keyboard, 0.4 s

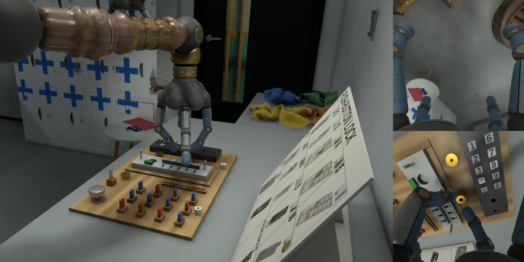R -25 339 811, 0 100 -5, 100 1 8, 29, tips 0 -24 179, 146 0 157, 0 24 179, -146 0 158. L -260 118 1331, 0 100 0, -7 0 -100, 195, tips 0 110 179, 110 0 179, 0 -110 179, -110 0 179. Camera 402, 1 34 94, 100 -3 0

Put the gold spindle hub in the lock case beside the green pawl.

R> d4 f4 w1 e1
